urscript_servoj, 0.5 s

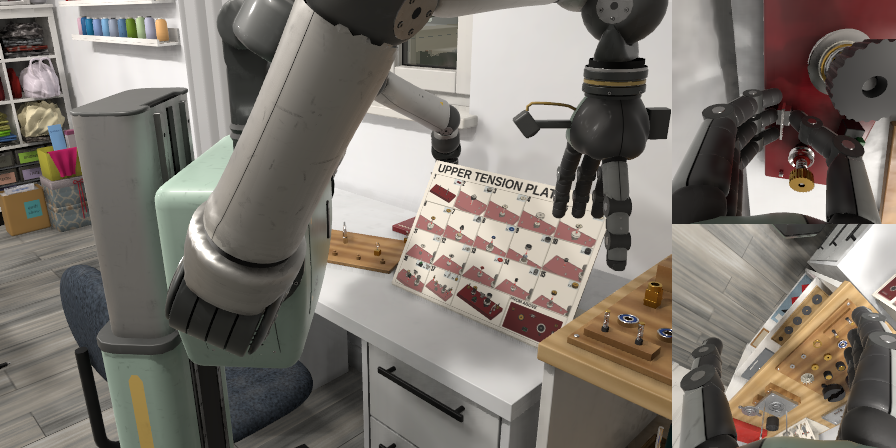R joints 155 18 -123 94 -84 59 60, 467 -131 376, 0 0 -100, 0 100 0, 126, tips 0 -75 145, 23 74 147, 0 74 147, -23 74 147. L joints -26 117 -26 68 -38 37 138, 373 791 40, 9 7 -99, -66 -74 -11, 10, tips 0 14 145, 23 -11 146, 0 -13 147, -23 -11 146. Torso joints 565. Base. Camera 261 -788 629, -12 93 -35, 99 11 -4
servoj([2.7011, 0.3168, -2.1503, 1.6360, -1.4650, 1.0307, 1.0438]) # right
rq_move(0) # right
set_thumb([0.000, -0.075, 0.145]) # right
set_index([0.023, 0.074, 0.147]) # right
set_middle([0.000, 0.074, 0.147]) # right
set_ring([-0.023, 0.074, 0.147]) # right
servoj([-0.4487, 2.0472, -0.4546, 1.1848, -0.6637, 0.6513, 2.4087]) # left
rq_move(235) # left
set_thumb([0.000, 0.014, 0.145]) # left
set_index([0.023, -0.011, 0.146]) # left
set_middle([0.000, -0.013, 0.147]) # left
set_ring([-0.023, -0.011, 0.146]) # left
set_torso([0.565])
set_base([0.000, 0.000, 0.0000])

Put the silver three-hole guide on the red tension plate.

servoj([2.7017, 0.3180, -2.1503, 1.6370, -1.4651, 1.0304, 1.0437]) # right
servoj([-0.4413, 2.0495, -0.4580, 1.1884, -0.6664, 0.6502, 2.4081]) # left
rq_move(230) # left
set_thumb([0.000, 0.015, 0.145]) # left
set_index([0.023, -0.011, 0.145]) # left
set_middle([0.000, -0.014, 0.148]) # left
set_ring([-0.023, -0.010, 0.145]) # left
set_base([0.000, 0.000, -0.0003])
